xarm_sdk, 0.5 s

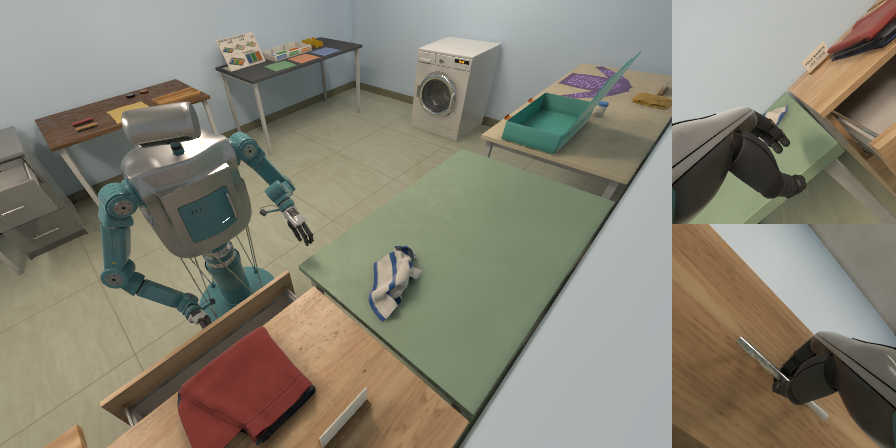R 425 -227 652, 88 -2 -48, 48 0 88, 0, tips 14 44 123, 19 54 124, 5 54 123. L 452 219 865, 34 0 -94, -94 1 -34, 46, tips 15 -16 124, 21 -77 125, 4 -77 125. Base. Camera 1235 -247 1745, -58 47 -67, 68 73 -7
right.set_servo_cartesian([424.6, -227.0, 652.2, 118.9, 0.6, 89.2])
right.set_gripper_position(0)
right.move_thumb(14.4, 43.8, 122.9)
right.move_index(18.6, 54.0, 124.1)
right.move_middle(4.6, 53.7, 123.1)
left.set_servo_cartesian([452.3, 218.6, 865.3, -160.3, 0.0, -90.3])
left.set_gripper_position(408)
left.move_thumb(15.0, -16.3, 124.1)
left.move_index(21.1, -77.5, 124.8)
left.move_middle(4.1, -77.4, 125.2)
base.move(0.0, 0.0, 0.0)

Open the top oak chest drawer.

right.set_servo_cartesian([369.0, -224.1, 658.5, 118.2, 0.5, 89.2])
right.move_thumb(18.6, 67.9, 110.9)
right.move_index(20.4, 40.2, 117.4)
right.move_middle(4.8, 50.1, 121.2)
left.set_servo_cartesian([451.5, 219.1, 865.6, -160.2, 0.0, -90.3])
left.set_gripper_position(409)
left.move_thumb(15.1, -16.3, 124.6)
left.move_index(21.0, -77.6, 124.8)
left.move_middle(4.1, -77.3, 125.2)
base.move(-0.2, 0.0, 0.0)
